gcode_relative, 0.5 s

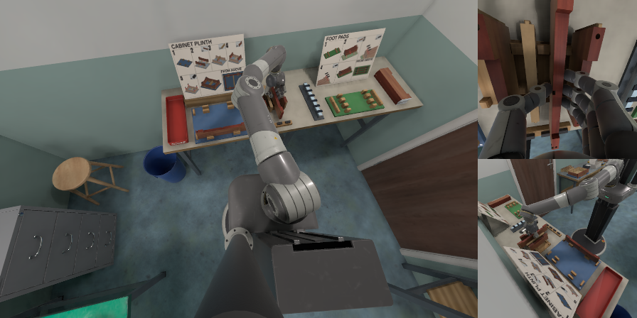R 784 -135 76, 3 -20 -98, 14 -97 20, 15, tips 0 -21 177, 30 17 178, 0 17 179, -30 17 179. Base. Camera -3 153 904, 37 -2 -93, -6 -100 0

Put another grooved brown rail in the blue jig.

G91 G1 X-0.1 Y-0.7 Z16.4 A0.0 B0.0 C0.0 S0.0
M100 (thumb) 0.0 28.0 -12.9
M100 (index) 0.0 -13.2 -5.1
M100 (middle) 0.0 -14.2 -4.3
M100 (ring) 0.0 -15.0 -5.4
